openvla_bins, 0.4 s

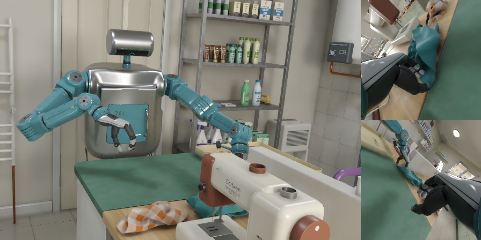R -201 101 1398, 23 97 5, 86 -18 -49, 35, tips 15 22 124, 21 72 126, 4 72 126. L 202 260 1412, 0 98 18, 14 -18 97, 29, tips 15 -25 124, 21 -68 125, 4 -69 125. Base. Camera 1417, 7 -97 -21

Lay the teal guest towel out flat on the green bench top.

128 128 128 128 128 128 94 128 128 128 128 128 128 128 128 128 128 129 129 129 128 129 78 128 128 128 129 128 128 128 128 128 128 128 128
